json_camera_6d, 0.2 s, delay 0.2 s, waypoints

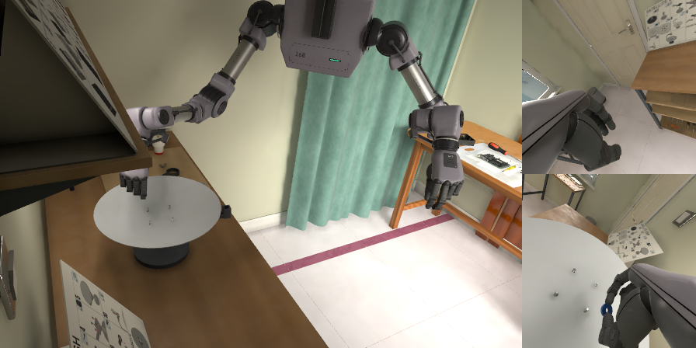R -356 64 1159, -16 86 48, 21 50 -84, 5, tips 15 31 108, 22 58 110, 5 44 68, -12 41 60, -27 39 54. L 454 71 1054, -9 86 50, 12 -49 86, 23, tips 15 -28 124, 22 -66 125, 5 -66 125, -11 -40 66, -27 -38 60. Base. Camera 857, 9 -86 -50
{"right": {"position": [-0.356, 0.064, 1.159], "rotation": [0.966, 0.035, 0.258, 0.206, 0.504, -0.839], "gripper": 0.005, "thumb": [0.015, 0.031, 0.108], "index": [0.022, 0.058, 0.110], "middle": [0.005, 0.044, 0.068], "ring": [-0.012, 0.041, 0.060], "little": [-0.027, 0.039, 0.054]}, "left": {"position": [0.454, 0.071, 1.054], "rotation": [-0.988, -0.138, 0.064, 0.125, -0.489, 0.864], "gripper": 0.023, "thumb": [0.015, -0.028, 0.124], "index": [0.022, -0.066, 0.125], "middle": [0.005, -0.066, 0.125], "ring": [-0.011, -0.040, 0.066], "little": [-0.027, -0.038, 0.060]}, "base": [0.000, 0.000, 0.000]}

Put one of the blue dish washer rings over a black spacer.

{"right": {"position": [-0.350, 0.095, 1.172], "rotation": [0.967, 0.040, 0.251, 0.198, 0.503, -0.841], "gripper": 0.000, "thumb": [0.016, 0.034, 0.107], "index": [0.022, 0.056, 0.108], "middle": [0.005, 0.044, 0.068], "ring": [-0.011, 0.041, 0.060], "little": [-0.027, 0.039, 0.055]}, "left": {"position": [0.454, 0.071, 1.054], "rotation": [-0.989, -0.136, 0.056, 0.117, -0.490, 0.864], "gripper": 0.023, "thumb": [0.015, -0.028, 0.124], "index": [0.022, -0.066, 0.125], "middle": [0.005, -0.065, 0.125], "ring": [-0.012, -0.040, 0.066], "little": [-0.027, -0.038, 0.060]}, "base": [0.000, 0.000, 0.000]}
